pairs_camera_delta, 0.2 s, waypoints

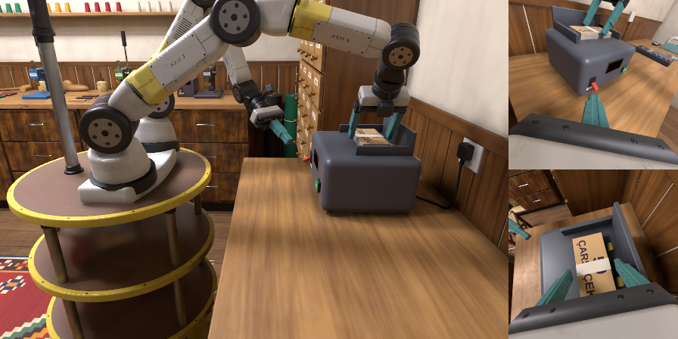R 315 -98 913, 3 61 79, 100 1 -5, 90. L 111 -99 1117, 55 71 -44, -78 24 -58, 0. Camera 439, -1 -93 -38

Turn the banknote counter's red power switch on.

R: position x=-3 y=-7 z=-6 rotation rx=+0.0 ry=+0.1 rz=-0.1 | L: position x=+6 y=+16 z=-3
